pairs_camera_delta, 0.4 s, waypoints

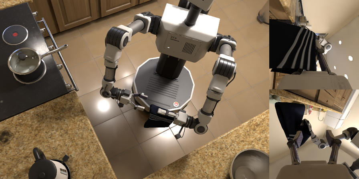R 53 76 1436, 94 33 3, 23 -72 65, 71. L 131 115 1314, -94 -33 -2, 16 -38 -91, 3. Camera 2317, 8 -42 -91

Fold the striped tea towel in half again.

R: position x=+3 y=+27 z=+7 rotation rx=+14.7 ry=+5.4 rz=+1.1 | L: position x=+0 y=+0 z=+0 rotation rx=-0.1 ry=+0.0 rz=+0.1 grip=-3
